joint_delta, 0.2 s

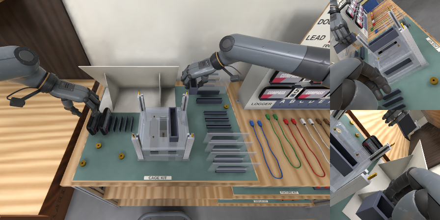R joints 75 65 -77 94 123 -45 -66, 622 -125 204, 23 9 -97, -2 100 9, 29, tips 17 21 123, 25 66 125, 6 66 124, -14 66 121. L joints 85 99 -95 116 135 -52 -66, 470 285 212, -1 0 -100, -16 99 0, 33, tips 16 -22 124, 26 -72 125, 6 -71 125, -15 -72 121. Torso joints 768. Base. Head -1 52. Camera 126 -1 657, 62 -1 -78, -1 -100 0

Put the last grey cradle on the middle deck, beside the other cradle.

R540566508567523475534485t502519496i499488497m500496499r500497499 L501501501501500499501501t500500500i500500500m500499500r500500500 T498 B500500500
